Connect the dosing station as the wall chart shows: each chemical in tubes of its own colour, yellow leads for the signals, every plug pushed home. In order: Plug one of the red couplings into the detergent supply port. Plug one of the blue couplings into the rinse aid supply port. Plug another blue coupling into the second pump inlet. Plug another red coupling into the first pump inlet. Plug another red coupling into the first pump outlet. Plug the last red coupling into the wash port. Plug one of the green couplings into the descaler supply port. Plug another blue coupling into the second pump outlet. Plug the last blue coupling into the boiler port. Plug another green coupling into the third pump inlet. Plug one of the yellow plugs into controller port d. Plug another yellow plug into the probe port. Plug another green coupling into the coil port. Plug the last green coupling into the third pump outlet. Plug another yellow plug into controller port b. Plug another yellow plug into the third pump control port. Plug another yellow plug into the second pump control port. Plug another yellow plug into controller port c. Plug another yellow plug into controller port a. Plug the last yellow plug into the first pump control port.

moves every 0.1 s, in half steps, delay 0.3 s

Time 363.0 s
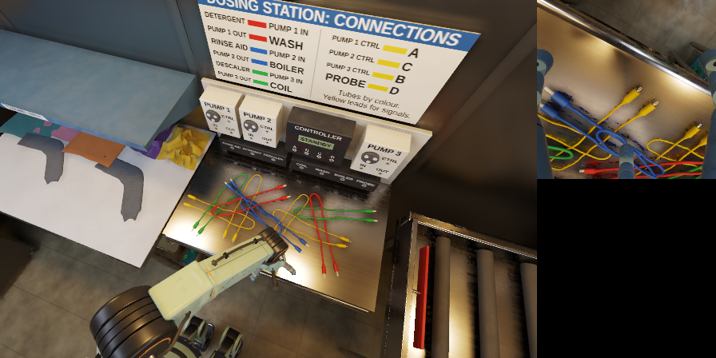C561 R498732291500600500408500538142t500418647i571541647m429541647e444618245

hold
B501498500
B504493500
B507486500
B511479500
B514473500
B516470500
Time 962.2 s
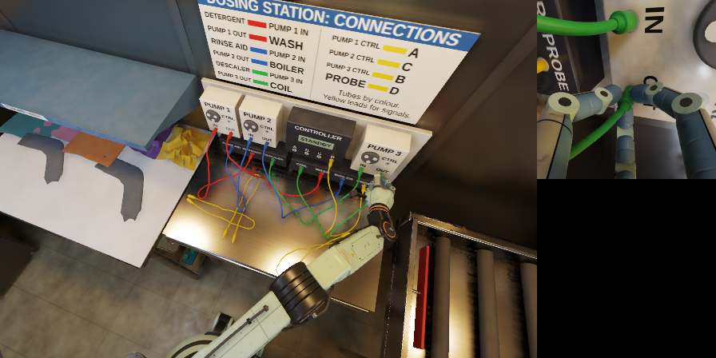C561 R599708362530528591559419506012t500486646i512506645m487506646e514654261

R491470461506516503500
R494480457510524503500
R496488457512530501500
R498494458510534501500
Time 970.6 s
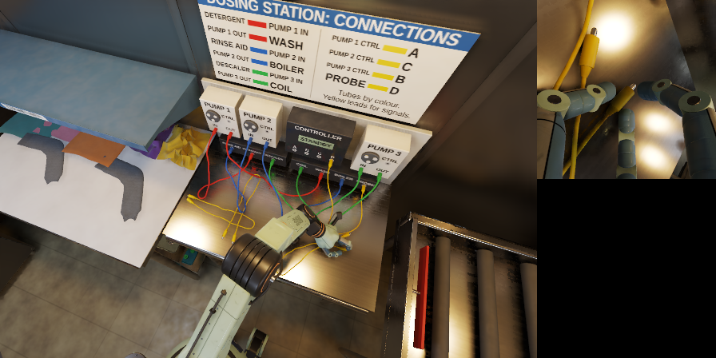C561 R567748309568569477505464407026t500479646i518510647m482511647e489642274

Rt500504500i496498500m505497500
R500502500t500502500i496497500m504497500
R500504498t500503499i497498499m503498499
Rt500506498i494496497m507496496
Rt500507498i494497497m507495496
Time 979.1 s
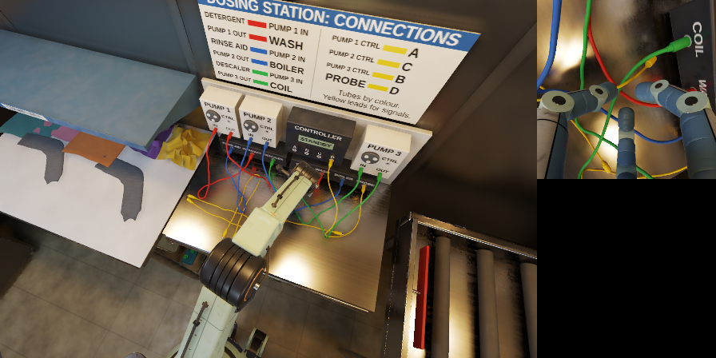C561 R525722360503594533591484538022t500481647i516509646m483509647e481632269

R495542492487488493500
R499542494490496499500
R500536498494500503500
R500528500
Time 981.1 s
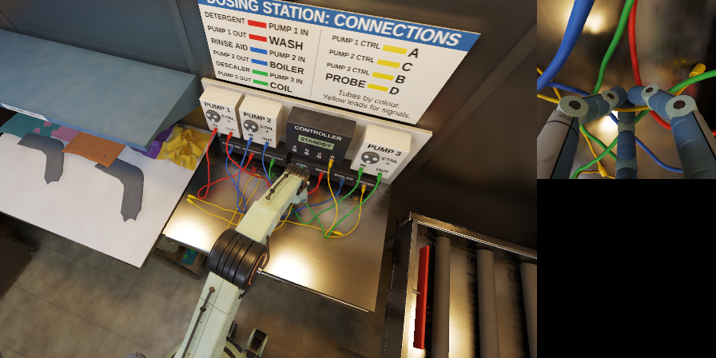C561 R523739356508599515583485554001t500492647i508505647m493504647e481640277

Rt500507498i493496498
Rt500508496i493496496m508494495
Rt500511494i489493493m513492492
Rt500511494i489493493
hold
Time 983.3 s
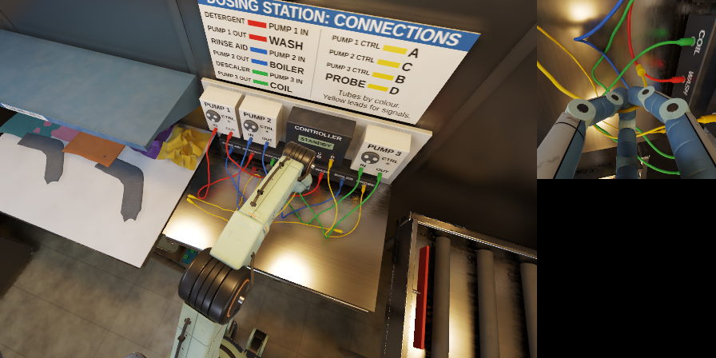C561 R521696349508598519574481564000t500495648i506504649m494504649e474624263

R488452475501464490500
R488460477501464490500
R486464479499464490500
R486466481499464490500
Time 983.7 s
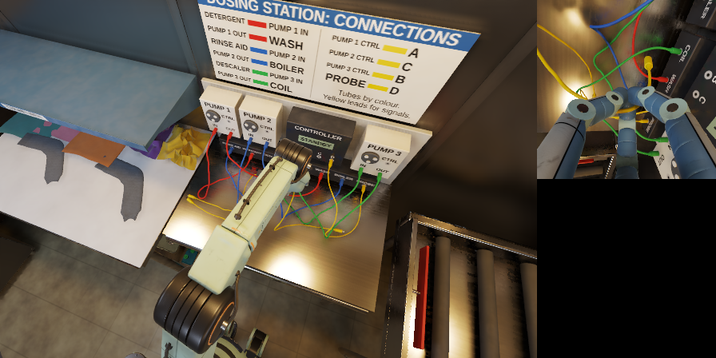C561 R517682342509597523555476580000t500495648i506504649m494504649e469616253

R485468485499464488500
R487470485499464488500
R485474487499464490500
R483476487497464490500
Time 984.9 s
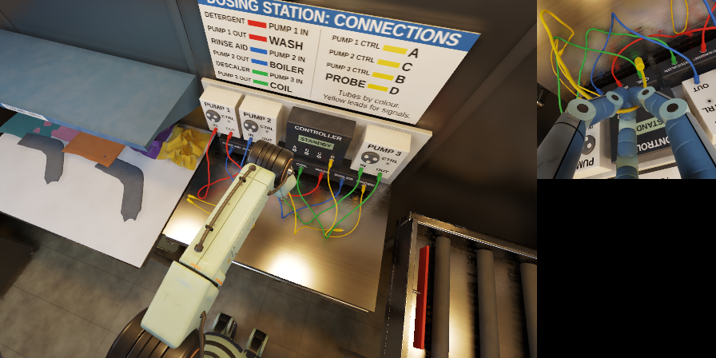C561 R506664333512595529471476592000t500495648i506505648m495504649e460608238

R484492497495464490500
R486492497493464489500
R484494497493464491500
R484496499493464491500
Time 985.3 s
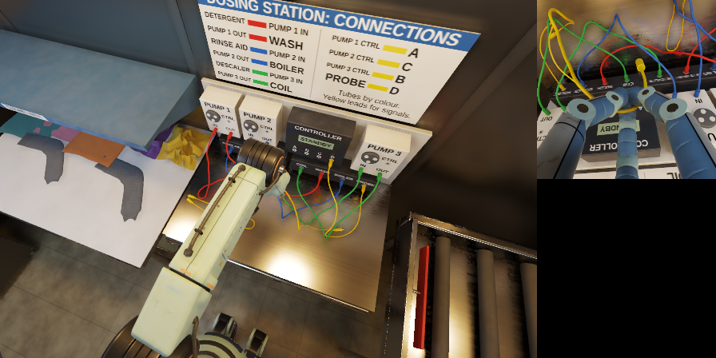C561 R502662332512595528445483581000t500495648i506505648m495504649e458607235

R484498497495464492500
R486498497495466492500
R490498497496478496500
R496498500498492498500
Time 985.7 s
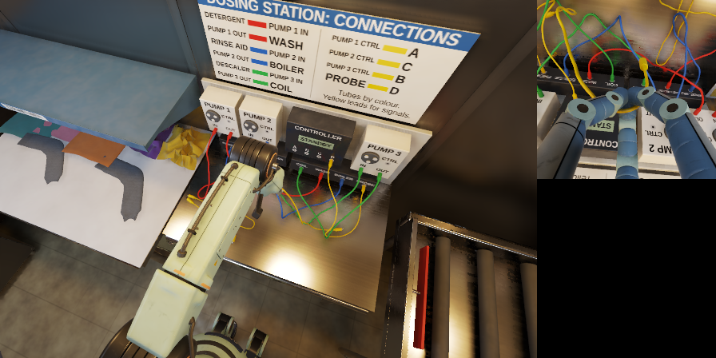C561 R498660331511596526423492564000t500495648i506505648m495504649e457607235

hold
hold
hold
hold
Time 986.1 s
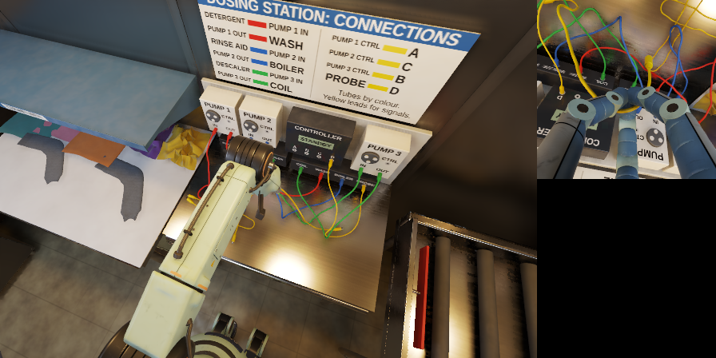C561 R497660331511596526415496552000t500495648i506505648m495504649e457607234

hold
hold
hold
hold
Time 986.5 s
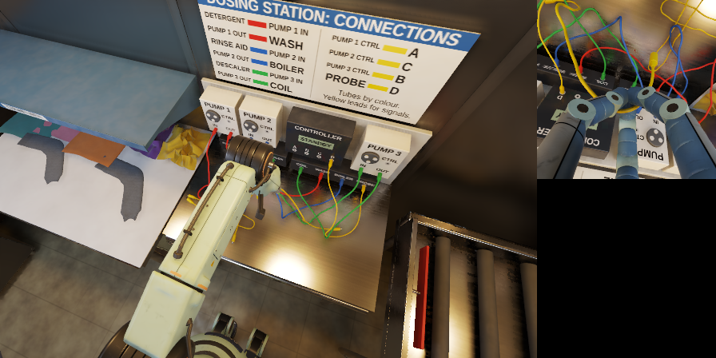C561 R497660331511596526415496553000t500495648i506505648m495504649e457607234

hold
hold
R498504500498494500500
R494506499496486498500
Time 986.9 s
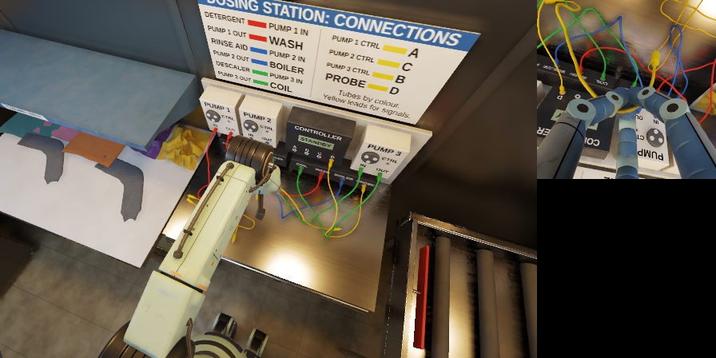C561 R497660331511596526415496553000t500495648i506505648m495504649e457607234

R490510497494478496500
R486512497495474494500
R484512495493470493500
R482514494490466495500
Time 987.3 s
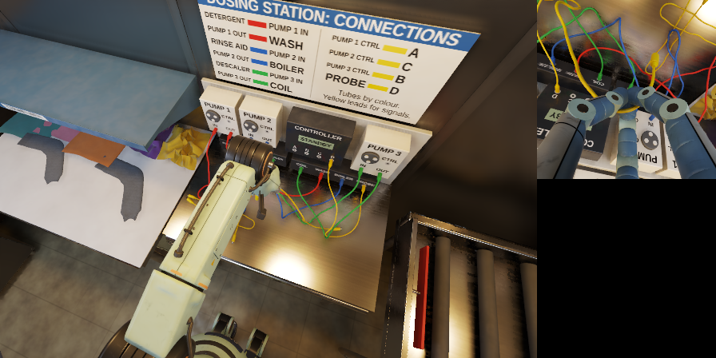C561 R496661331510596524411498546000t500495648i506505648m495504649e457607235

R482518494492464495500
R484522495493464493500
R484520495492464495500
R482520494490464495500
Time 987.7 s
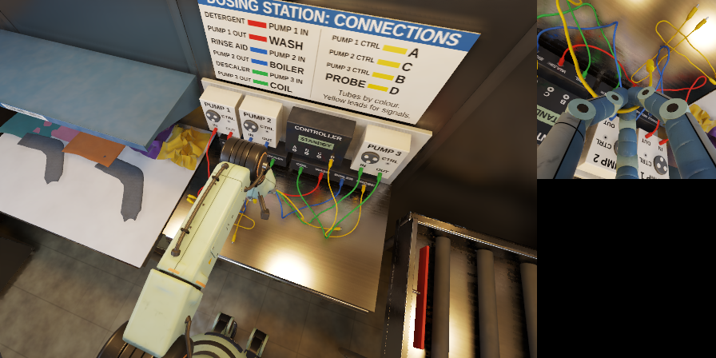C561 R492664329509597521403504524000t500495648i506505648m495504649e456607235

R483524492490464495500
R481526492492464497500
R481524492492464497500
R483526492492464497500
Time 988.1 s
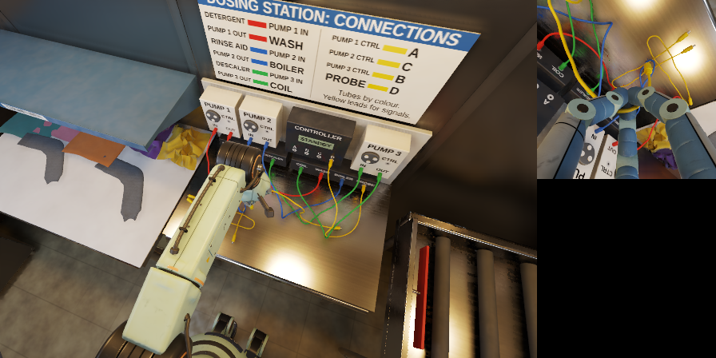C561 R488669328508598517400509496000t500495648i506505648m495504649e456606235

R485528493490464499500
R485528493490464499500
R487530493492464499500
R487530491492464501500
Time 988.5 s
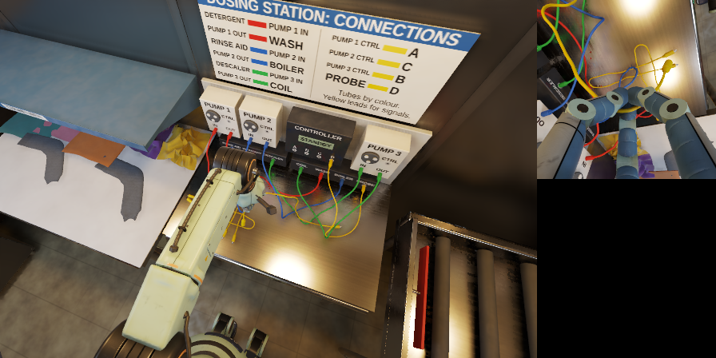C561 R484675326506599513406510468000t500495648i506505648m495504649e456607235

R487532489492464501500
R487538487492464501500
R487544487492464501500
R485550487492464501500
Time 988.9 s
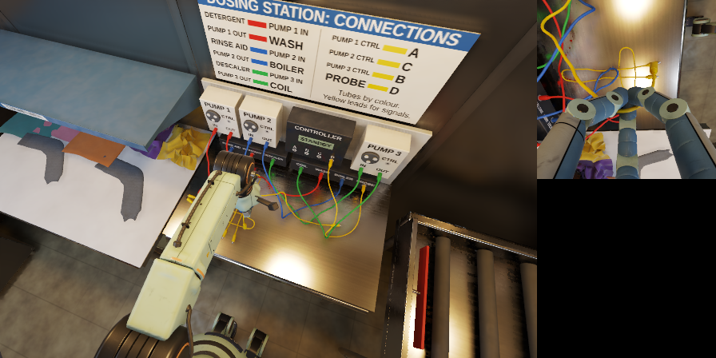C561 R481682324503600507418506443000t500495648i506505648m495504649e456607236

R484560481492470503500
R484568477494476503500
R488568477496480502500
R492558481498486502500
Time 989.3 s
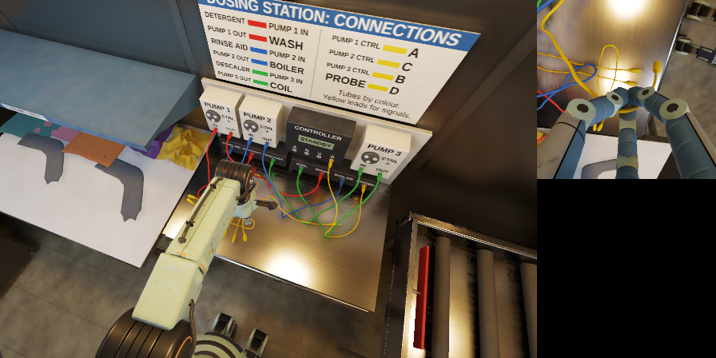C561 R478692321500600501437501423000t500495648i506505648m495505649e456608238

R495554486498490502500
R497552492498492502500
R498550498498494500500
R498548502500496500500
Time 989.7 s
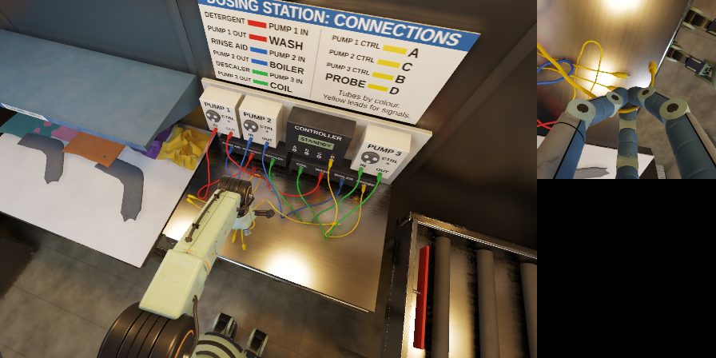C561 R475706316499600498448498415000t500495648i506505648m495505649e456608240

R501542510
R505538516500498500500
R508532527
R509524535
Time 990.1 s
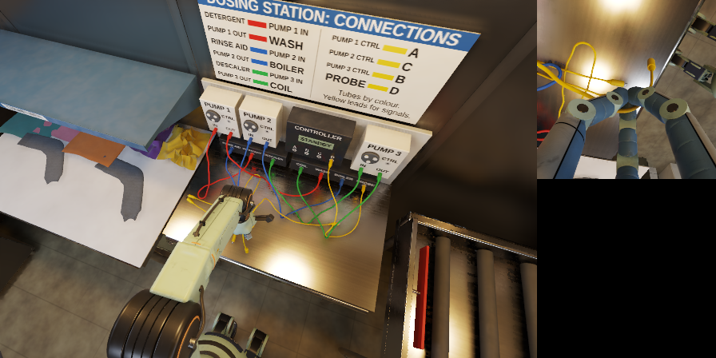C561 R475717316498600497452497413000t500495648i506505648m495505649e457610245

R511520539
R511520539
R509522537
R507524535
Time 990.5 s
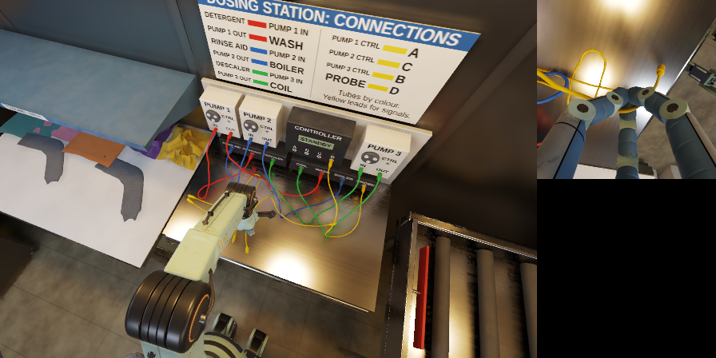C561 R477724322498600497452496412000t500495648i506505648m495505649e460614252

R507526533
R507528533
R507532531
R508536529
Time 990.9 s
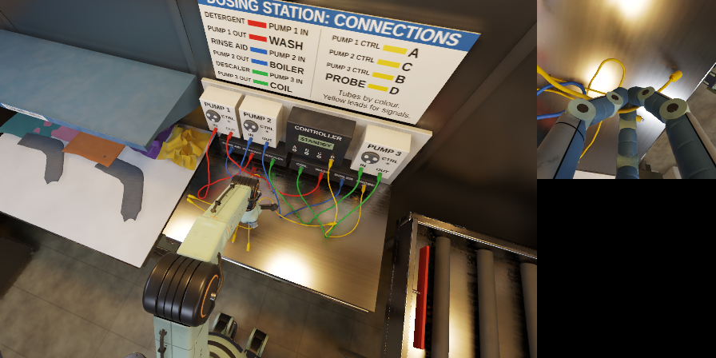C561 R479729330498600497452496412000t500495648i506505648m495505649e462619261

R508536529
R508534529
R508530525
R506530521
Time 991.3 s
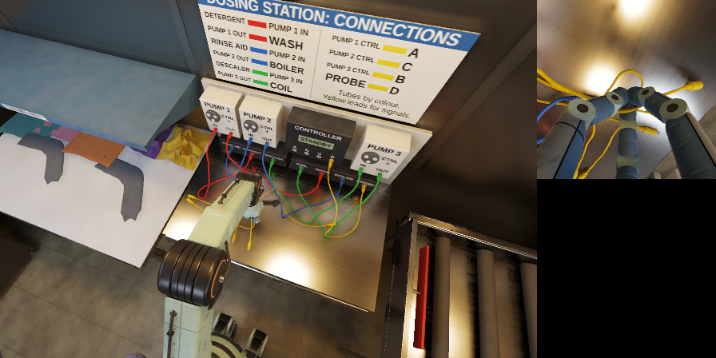C561 R480736337498600497452496412000t500495648i506505648m495505649e464624268

R506530521
R504530522
R503520516
hold
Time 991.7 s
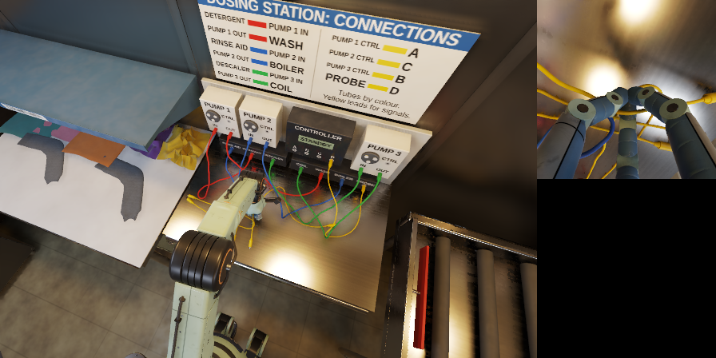C561 R482743342498600497452496412000t500495648i506505648m495505649e465630274

hold
hold
hold
hold
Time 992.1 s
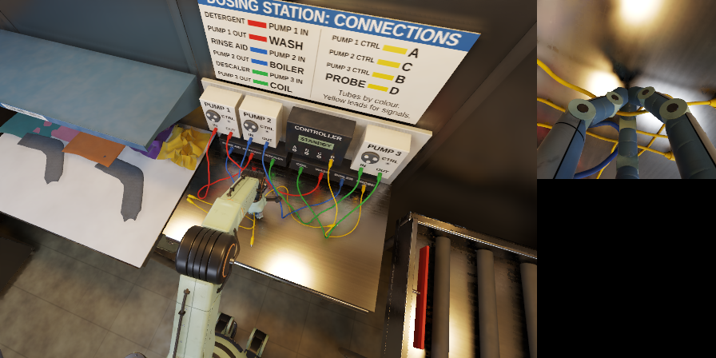C561 R482747345498600497452496412000t500495648i506505648m495505649e466634278

hold
hold
hold
R502498500t500506496i493495495m508494494
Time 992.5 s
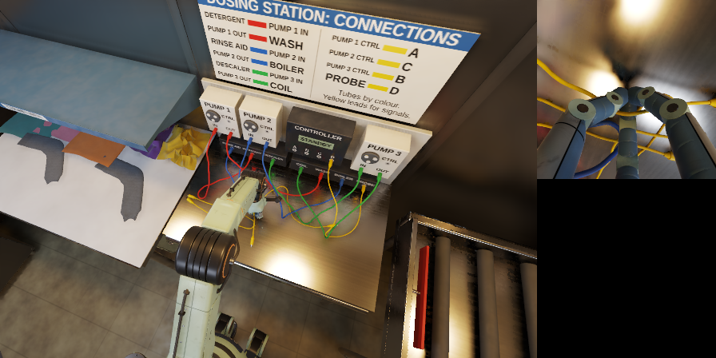C561 R482747345498600497452497412000t500495648i506505648m495505649e466634278

R502492498t500496498i502500497m498500497
R500488498502500500500t500486499i509504498m489504498
R500482498t500486499i510505499m488505499
R500476496502500498500t500490500m490505500
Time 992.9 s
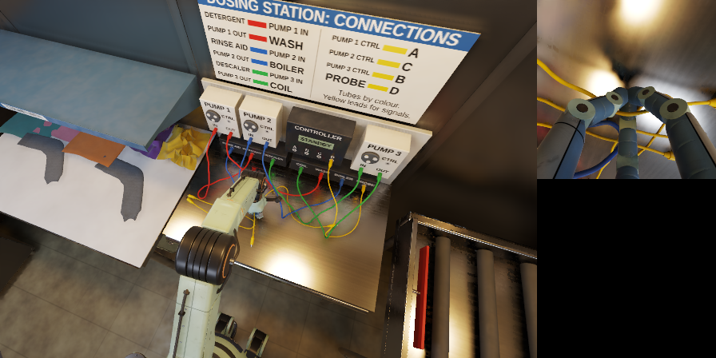C561 R483746345498600497452497412000t500494648i506505648m495505649e466634278

R499468492502504498500
R499462486498508500500
R500464480490516501500i501501500
R498468476482524500500
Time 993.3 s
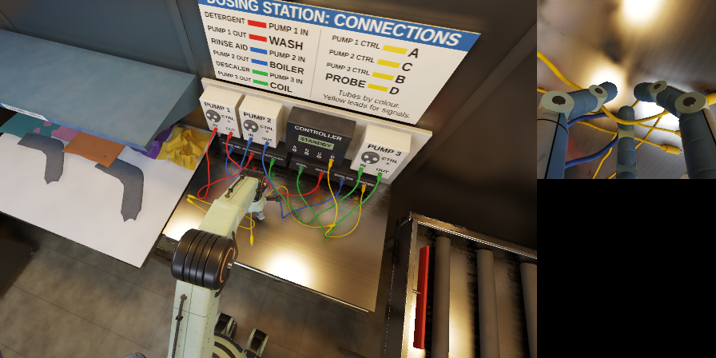C561 R483742344499600499452498412021t500480647i516509646m484509647e466631275

R496476474478528500500
R495482469476526500500
R495492465474524500500
R495496465472524498500
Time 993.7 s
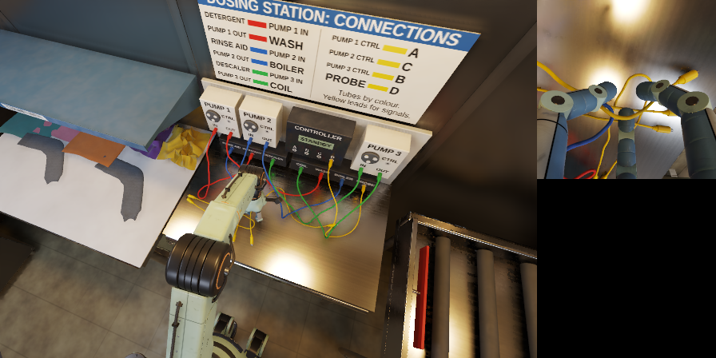C561 R482734339498599490440491421023t500480647i517510647m483510647e465628272

R497500466472524498500
R497506466472522498500
R497512466470520495500
R497514468470518495500
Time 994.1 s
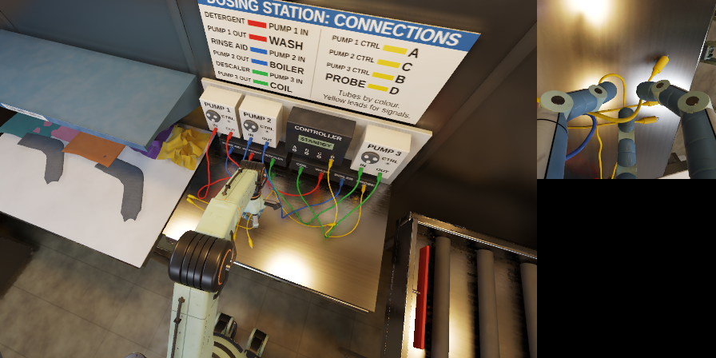C561 R481732331496596472426478437024t500480647i517510647m483510647e465630274

R497518470468520495500
R498522472468518493500
R498526476470516493500
R498528482472516494500
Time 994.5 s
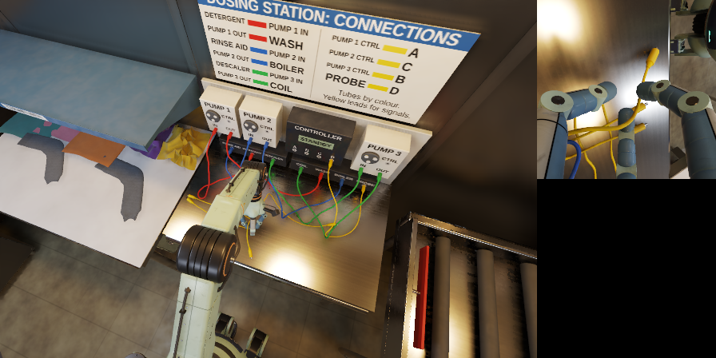C561 R480734323492588453416469455024t500480647i517510647m483510647e466635279

R497526488476512494500
R499524492480508494500
R501522494488506497500
R501522494494502499500
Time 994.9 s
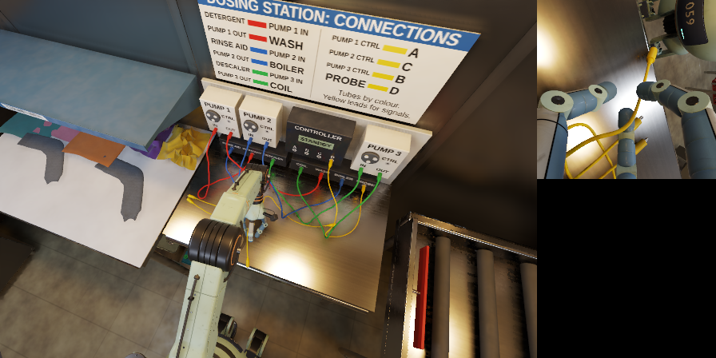C561 R480740318489576436410465473024t500480647i517510647m483510647e468644286

hold
R500504500
R500500500500500500500
R500500500
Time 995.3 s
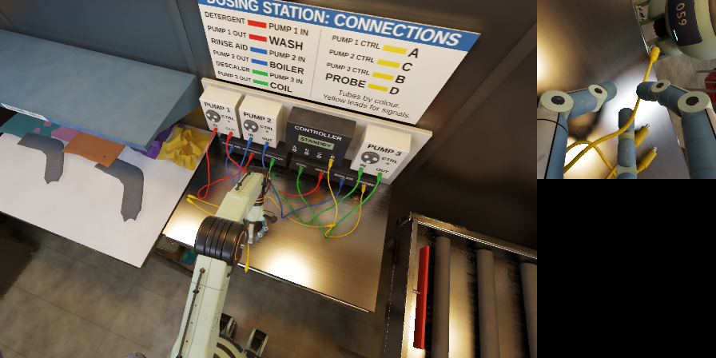C561 R480744316489571430409465479024t500480647i517510647m483510647e469651290

hold
hold
hold
R499498488500500498500
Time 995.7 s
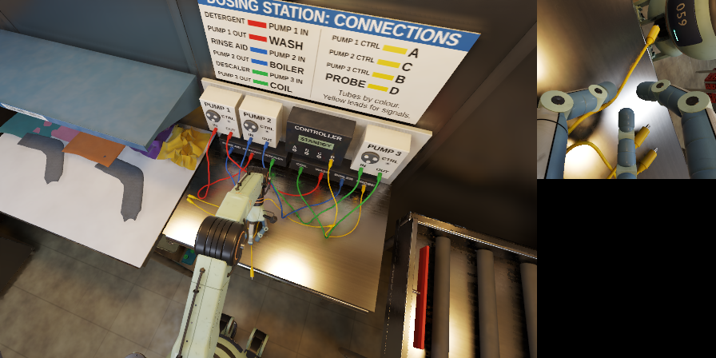C561 R480744317489571430409465479024t500480647i517510647m483510647e469651290

R498498476502498496500
R499496468504496494500
R499494462504494494500
R498494454505492492500
R498494448505492490500
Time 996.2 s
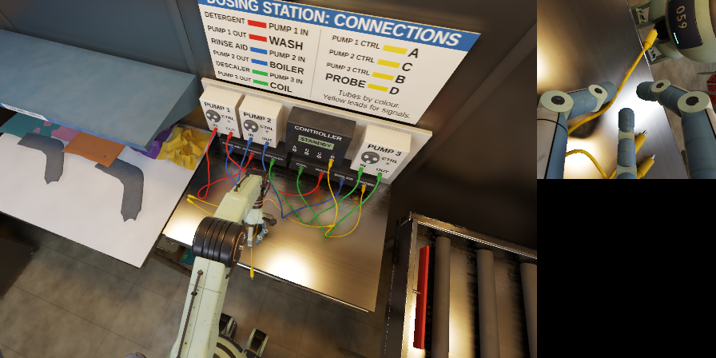C561 R479744313491572431408467478024t500480647i517510647m483510647e468649288

R499496446507492489500
R498498448507492489500
R496500450507490487500
R496504451507490487500
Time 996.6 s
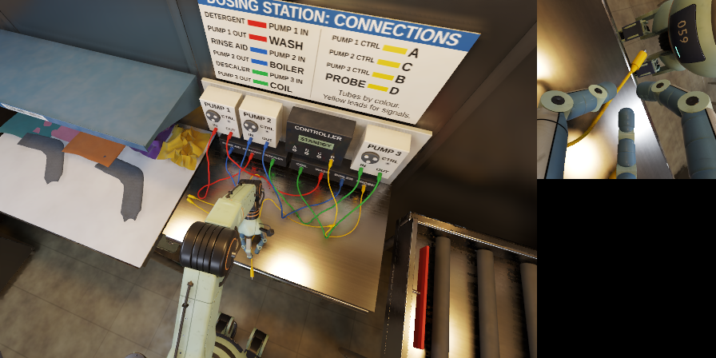C561 R479743302499575434408474472024t500480647i517510647m483510647e466639282

R498508458507490489500
R497510466505492490500
R496510476505494492500
R497508484504496494500
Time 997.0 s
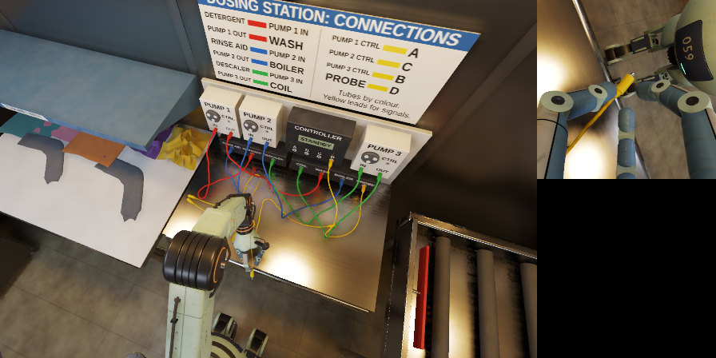C561 R479744291511578438408484464024t500480647i517510647m483510647e462630275

R499504490502498496500
hold
hold
hold
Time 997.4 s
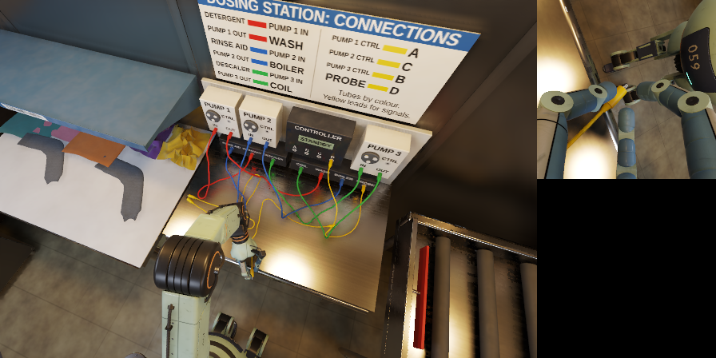C561 R479746287518579442409491459024t500480647i517510647m483510647e460626271

R500510500500498502500
R502518500500498504500
R502518500502498504500
R502514500502498504500
R500512498
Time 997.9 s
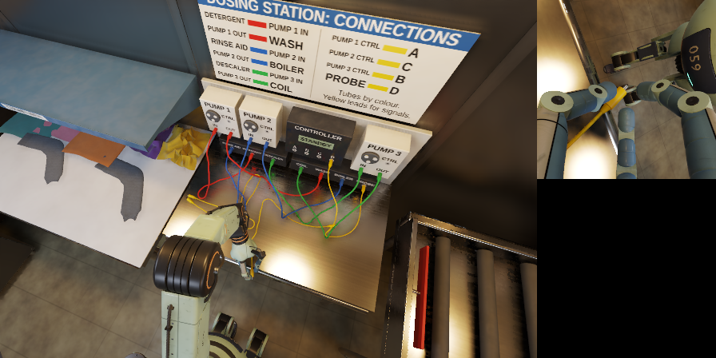C561 R479746286518579442409491459024t500480647i517510647m483510647e460627272

R500508500502500502500
hold
hold
hold
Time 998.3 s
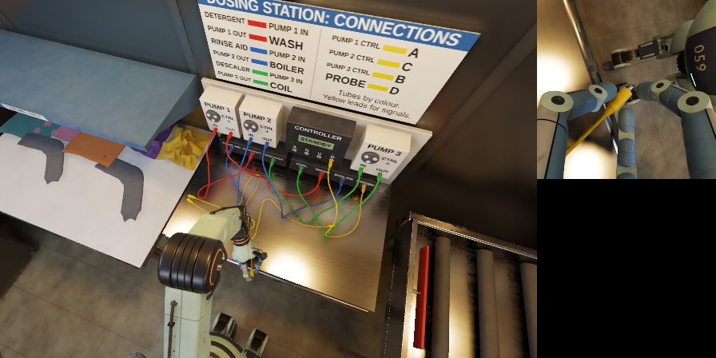C561 R479750286517580442410488458024t500480647i517510647m483510647e461628273

R502502502t500506500i496497500m505497500
hold
R500502502t500506500i496497500
R500504502t500502499i498499499m502499499
Rt500504498i495497498m506497497
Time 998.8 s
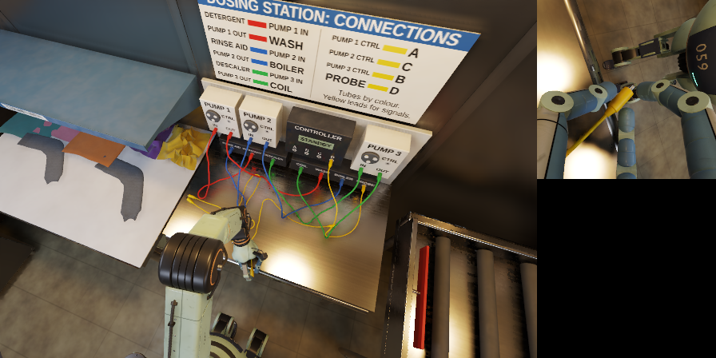C561 R479750287516581443410488458022t500481647i516510647m483509647e461628273

R502502502t500505497i494497497m507495496
Rt500506497i494497497m507494496
hold
Rt500505498m505493497
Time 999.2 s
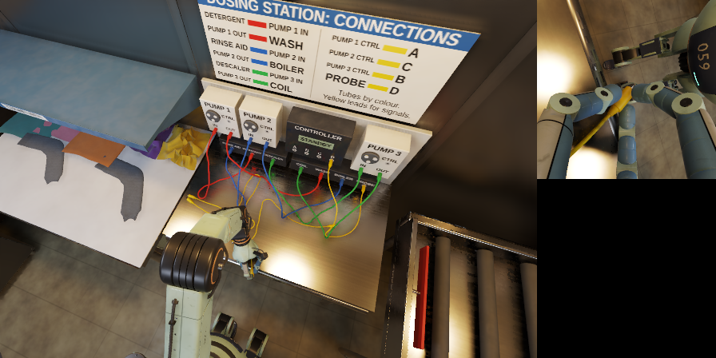C561 R479751287516581443410488458013t500486647i512507646m487508647e461629274

hold
R500498502
R496484506504498498500
R491470511506498499500
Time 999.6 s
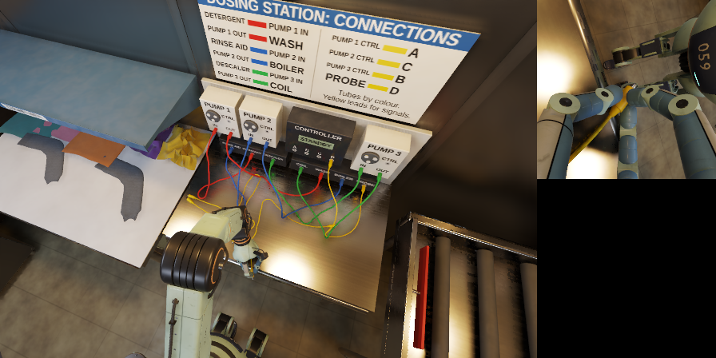C561 R479751287516581443410488458008t500487646i507504644m489509646e461629274

R482464525504506500500m504492497
R474468542502514502500
R465476557497518506500
R458482567495518508500t500506497i499499499m506492496
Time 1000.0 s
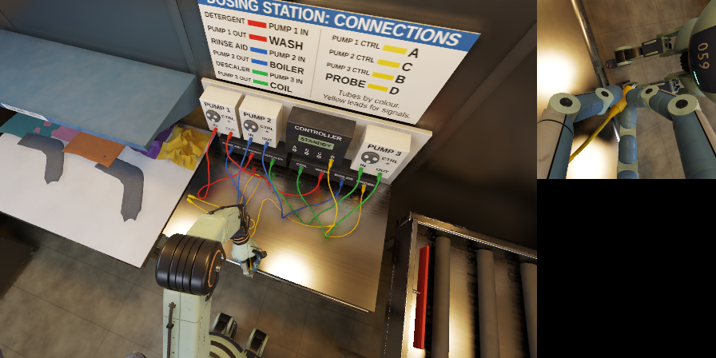C561 R479748288517582445411490456007t500487646i507504643m489508646e460626271

R456490570493518509500
R456498570491520511500
R462504563489522513500
R471508552487522513500
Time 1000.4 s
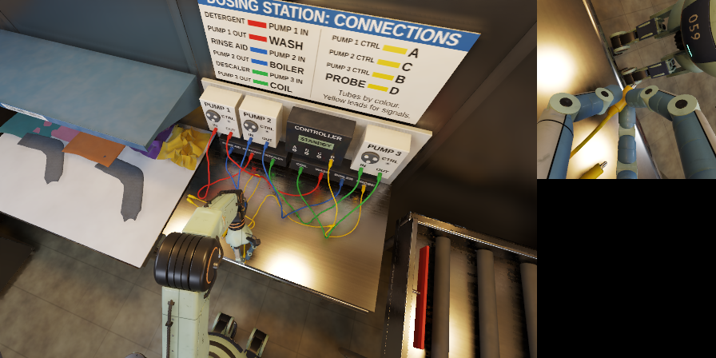C561 R471742300508582443406487467007t500487646i506504643m488508646e459629274

R481512536487520513500
R490514521489516511500
R495514510491510507500
R497514506494504503500t500504498i502501501m503494497
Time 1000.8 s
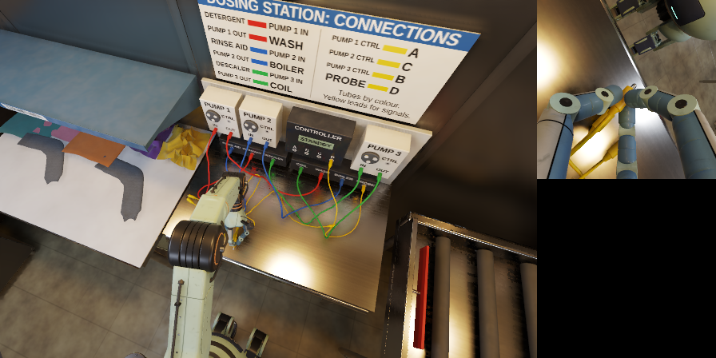C561 R462742314492577436404476484006t500487646i506503642m488508646e459641285

R498510504498502502500t500503499i503502502m502495498
R500504500
hold
hold
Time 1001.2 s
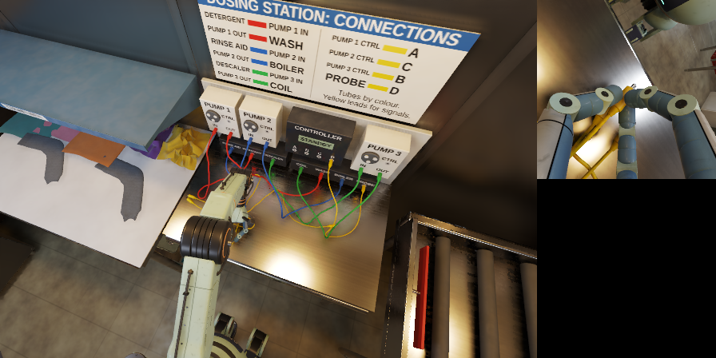C561 R460745317483571432405470493007t500487646i506503642m488508646e461648290

R500504502492500503500m502496498
R500508502484500505500t500501499m501498499
R502510504481500506500t500499500m499500500
R502510502479500506500m499500500
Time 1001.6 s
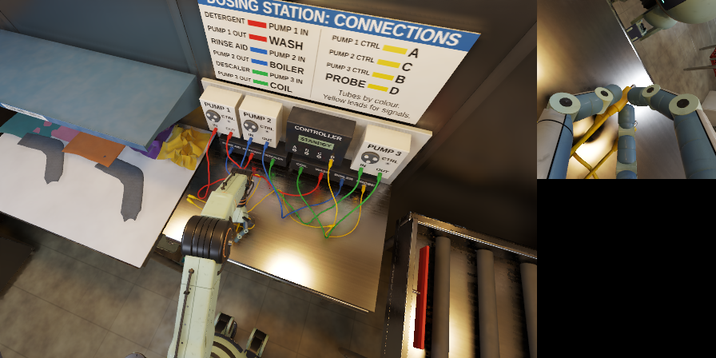C561 R460745317482571432405470494009t500486647i509505644m487507646e462649290

R502512502477500506500t500499500m499500500
R500512504479500506500
R500510504483500507500
R500508502488500505500
